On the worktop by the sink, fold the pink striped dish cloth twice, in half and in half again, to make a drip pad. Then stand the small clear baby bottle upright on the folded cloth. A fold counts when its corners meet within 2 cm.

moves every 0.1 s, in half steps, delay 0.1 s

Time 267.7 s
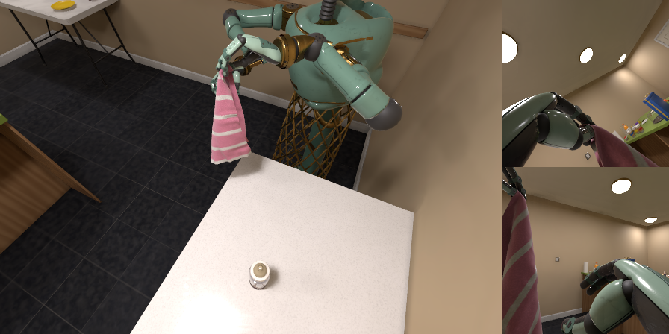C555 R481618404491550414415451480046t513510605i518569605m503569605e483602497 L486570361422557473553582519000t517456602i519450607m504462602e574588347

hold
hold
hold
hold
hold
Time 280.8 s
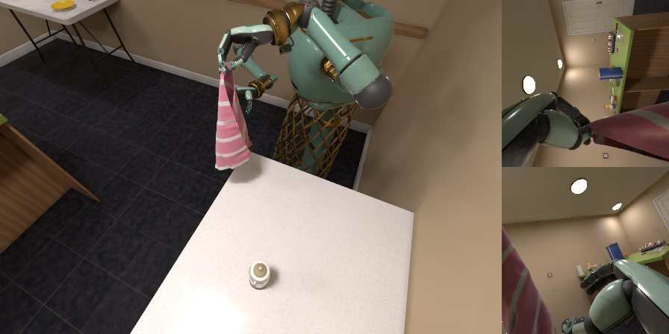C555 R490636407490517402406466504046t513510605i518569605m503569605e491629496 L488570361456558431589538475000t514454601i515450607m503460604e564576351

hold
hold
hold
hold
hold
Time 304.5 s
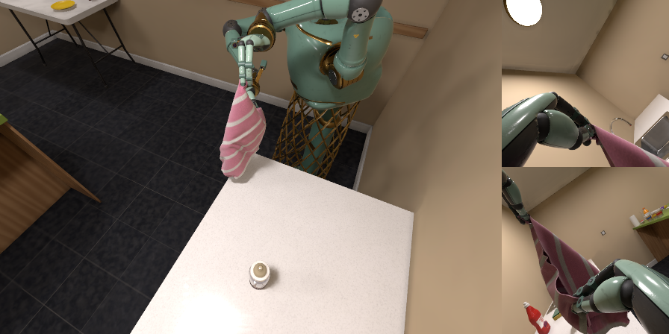C555 R504618383551511415415489448000t512534606i519541605m503541607e484602480 L498573353486562423520578559000t515455601i514449607m503462602e559547382

R517458524527502523500 L527520463509526520500e557558402
R520460521527502523500 L534522465509520520500e552586393
R522466514525502523500 L543524464512506517500e541588416
R523472511525502523500 L547530465519494512500e530580441
R524476509525502523500 L551532470521488512500e528580452
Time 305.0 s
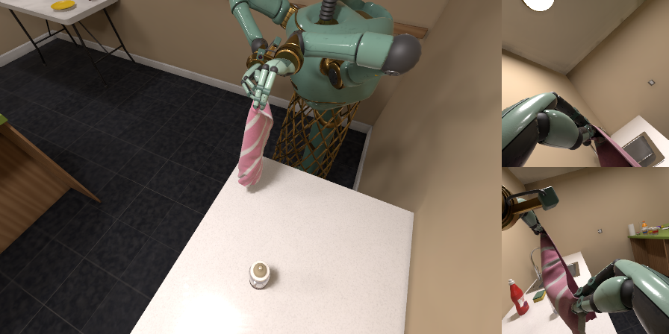C555 R508609388543542420417484446000t512535606i519541605m503541607e491570481 L505579343460563433516576562000t516455601i514449607m503462602e575564358

R525476506525502523500 L555534470521486512500e529588461
R525478504527502523500e587430483 L557534470520486510500e529596469
R524480502525504523500 L556532472522488509500e526600476
R525484500522504520500 L553530475522494503500
R523488499518502515500 L552528478523500492500
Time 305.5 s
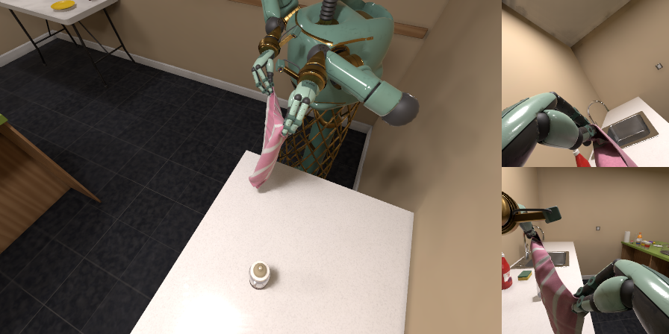C555 R514604390529569433420480444000t512535606i519541605m503541607e513549478 L520588334459571443502563578000t516455601i514449607m504462602e583589349

R518492498515500514500e569484480 L549526481525506485500
R515494495513500513500e561492479 L544524485525512481500
R514496493513502513500e543498479 L542522488526514478500e518538511
R516498492512502511500e523502481 L543520489526514478500e520524510
R517498494512502511500e511504483 L543520489524514479500e518518509
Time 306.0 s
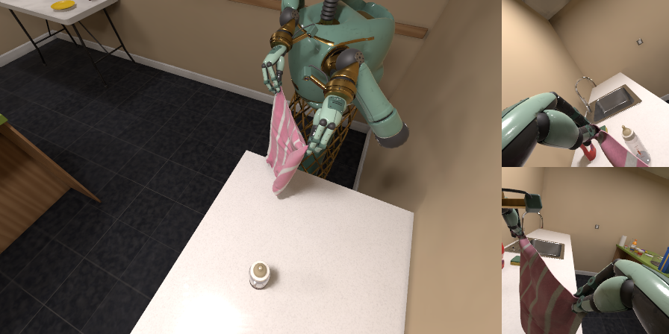C555 R519602387517582445422477442000t512535606i519541605m503541607e533544473 L534597328468589468517539591000t516456601i514449607m504462602e589607350

R517498494512500511500e507506485 L541520490523512481500e518512509
R514500497509500508500e504506486 L535516492518510485500e517504507
R511500501506500506500e498506488 L524510496513508489500e513500506
L513504500506504494500
hold
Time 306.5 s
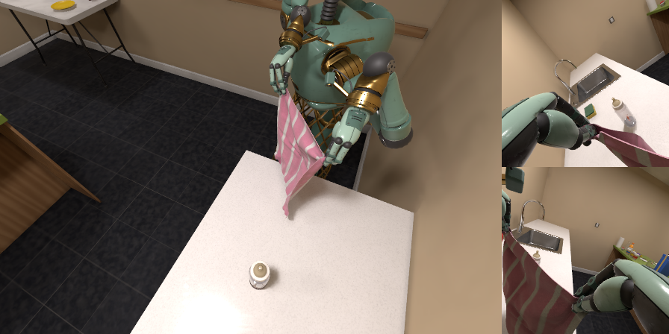C555 R522601385510587452423476441000t512535606i519541605m503541607e534545471 L543601326478597487530520593000t516456601i514449607m504462602e592608352

hold
hold
hold
hold
R503500503
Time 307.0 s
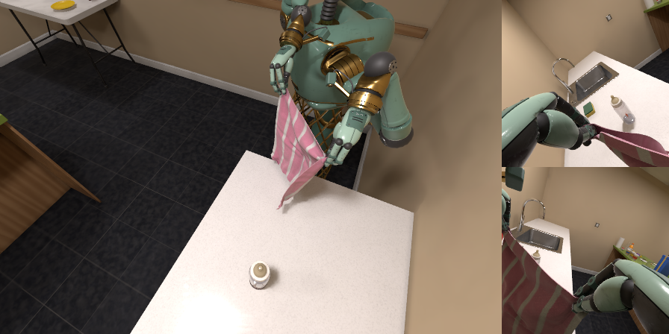C555 R522601386510587452423476441000t512535606i519541605m503541607e534545471 L543602326479597487531519593000t516456601i514449607m504462602e592608352

hold
hold
hold
hold
hold
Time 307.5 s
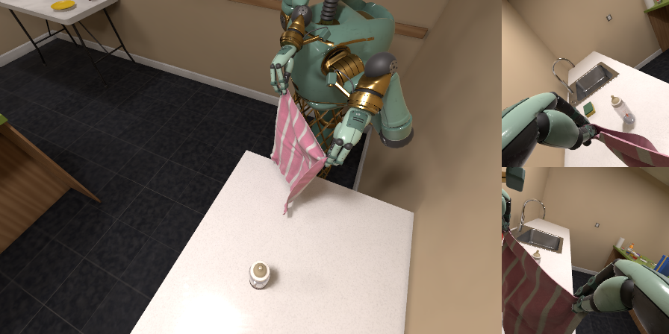C555 R522601385510587452423476441000t512535606i519541605m503541607e534545471 L543602326479597487530519593000t516456601i514449607m504462602e592608352

hold
hold
hold
hold
hold
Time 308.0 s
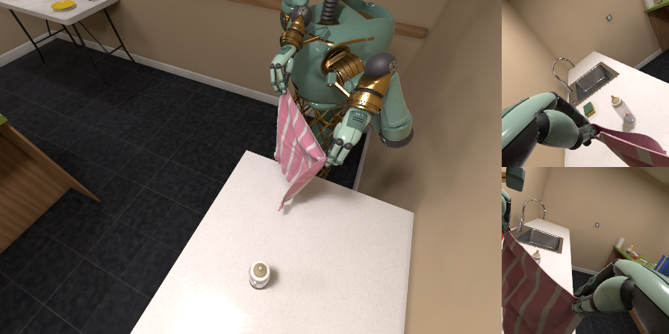C555 R522601385510587452423476441000t512535606i519541605m503541607e534545471 L543602326479597487530519593000t516456601i514449607m504462602e592608352

hold
hold
hold
hold
hold
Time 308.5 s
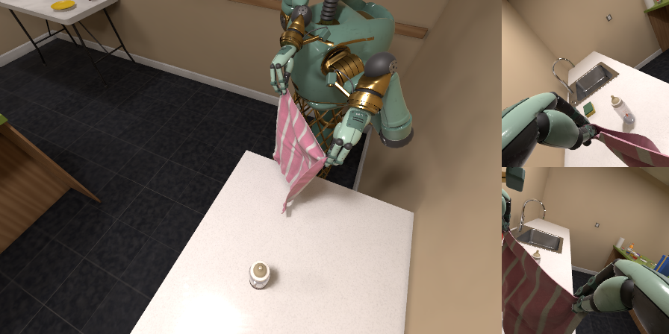C555 R522601385510587452423476441000t512535606i519541605m503541607e534545471 L543602326479597487530519593000t516456601i514449607m504462602e592608352

hold
hold
hold
hold
hold
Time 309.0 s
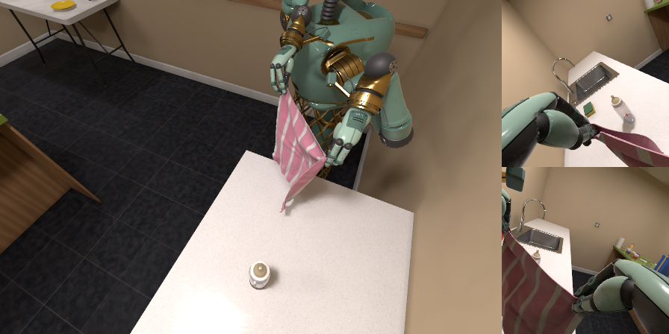C555 R522601385510587452423476441000t512535606i519541605m503541607e534545471 L543602326479597487530519593000t516456601i514449607m504462602e592608352

hold
hold
hold
hold
hold
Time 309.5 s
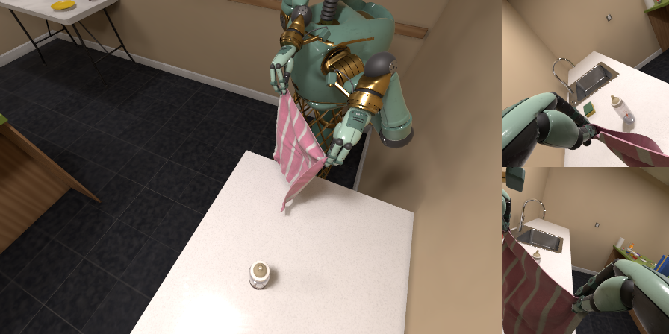C555 R522601385510587452423476441000t512535606i519541605m503541607e534545471 L543602326479597487530519593000t516456601i514449607m504462602e592608352

hold
hold
hold
hold
hold
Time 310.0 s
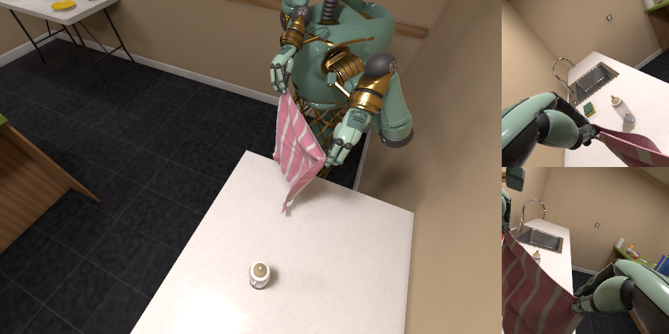C555 R522601385510587452423476441000t512535606i519541605m503541607e534545471 L543602326479597487530519593000t516456601i514449607m504462602e592608352

hold
hold
hold
hold
hold
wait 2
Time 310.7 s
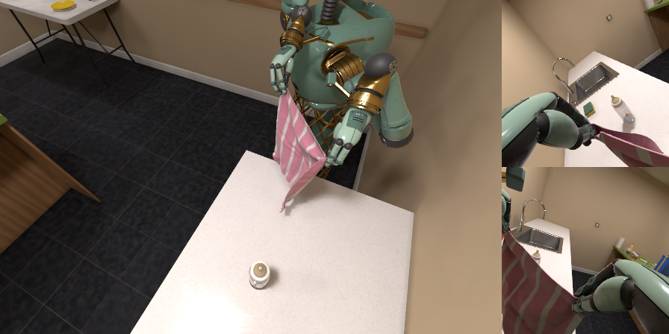C555 R522601385510587452423476441000t512535606i519541605m503541607e534545471 L543602326479597487530519593000t516456601i514449607m504462602e592608352

hold
hold
hold
hold
hold
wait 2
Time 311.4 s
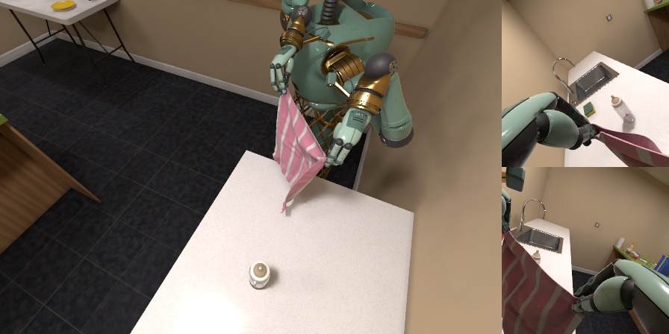C555 R522601385510587452423476441000t512535606i519541605m503541607e534545471 L543602326479597487530519593000t516456601i514449607m504462602e592608352

hold
hold
hold
hold
hold
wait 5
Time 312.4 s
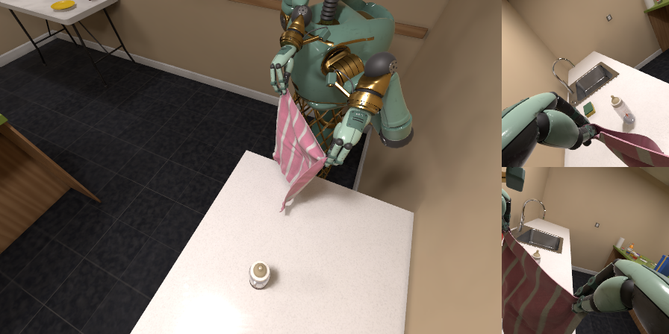C555 R522601385510587452423476441000t512535606i519541605m503541607e534545471 L543602326479597487530519593000t516456601i514449607m504462602e592608352

hold
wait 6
Le512494504
Le522488507
Le524488509
Le522486509
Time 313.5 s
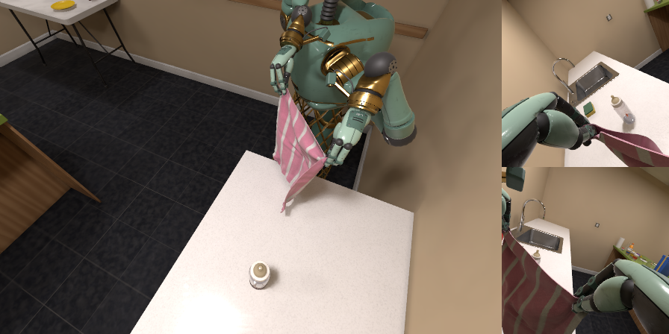C555 R522601385510587452423476440000t512535606i519541605m503541607e534545471 L543602326479597487530519593000t516456601i514449607m504462602e595606352

Le522486509
Le525484511
Le523480511
Le525478512
Le526476514
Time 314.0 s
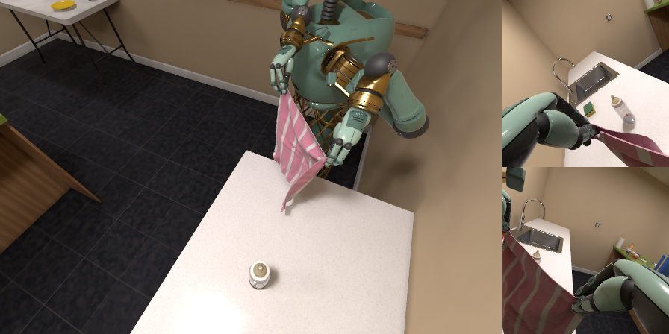C555 R522601385510587452423476440000t512535606i519541605m503541607e534545471 L543602326479597487530519593000t516456601i514449607m504462602e600601355

Re501500491 Le525472517
Le526470521
Le525464523
Le526458527
Le522456528
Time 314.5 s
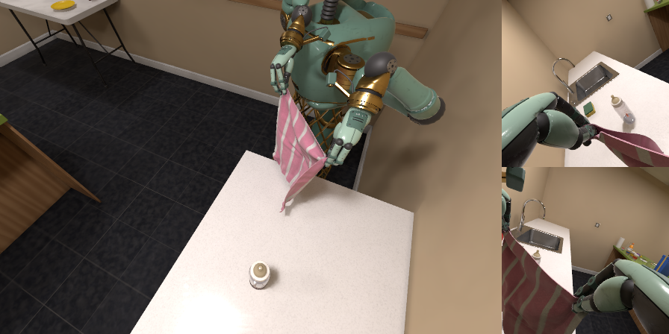C555 R522601385510587452423476440000t512535606i519541605m503541607e534545471 L543602326479597487530519593000t516456601i514449607m504462602e608591361

Le522452533
Le517444538
Le512440540
Le506440542
L503500503500500500500e500440542
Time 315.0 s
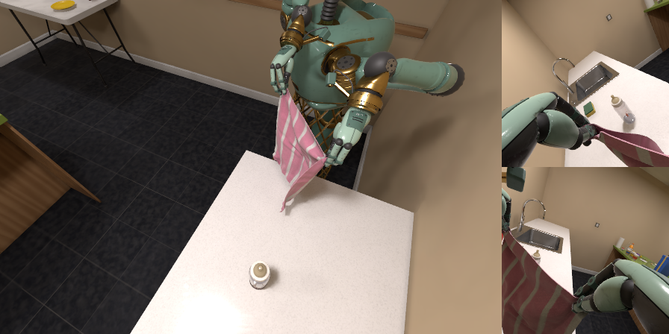C555 R522601385510587452423476440000t512535606i519541605m503541607e534545471 L543602326479597487530519593000t516456601i514449607m504462602e612575371

Le492440543
Le486444541
L501498504e488466525
Le496488508
hold
